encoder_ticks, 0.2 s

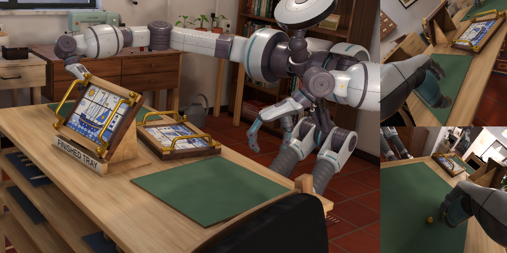R joints -44 116 70 54 138 -92 -103, 737 -624 41, 0 4 -100, -1 100 4, 7, tips 21 39 154, 30 66 154, 6 67 155. L joints 145 71 -103 118 96 -54 3, 679 257 121, 0 0 -100, -71 70 0, 66, tips 21 -15 153, 30 -101 155, 5 -101 154. Torso joints 283. Base. Camera 1997 1104 693, -70 -63 -32, -69 72 8
1552,3365,2839,2666,3623,998,875,7,21,39,154,30,66,154,6,67,155,3701,2851,874,3391,3141,1429,2082,66,21,-15,153,30,-101,155,5,-101,154,283,0,0,2048

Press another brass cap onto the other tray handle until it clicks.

1560,3363,2839,2670,3621,993,881,1,22,51,151,30,61,153,6,61,153,3701,2851,874,3391,3141,1429,2082,66,21,-15,153,30,-101,155,6,-100,154,283,0,0,2048
